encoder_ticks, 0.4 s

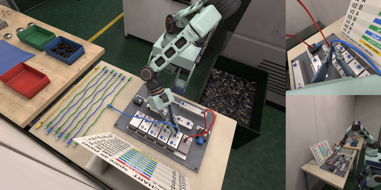R joints -48 46 -53 123 108 73 -139, 518 224 963, 33 69 -64, 91 -42 1, 11. Torso joints 380. Base. Camera 860 223 1651, -51 -25 -82, -49 87 4
1497,2569,1443,3450,3273,2873,465,11,380,0,0,2048

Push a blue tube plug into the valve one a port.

1523,2596,1473,3459,3318,2900,417,0,380,0,0,2048
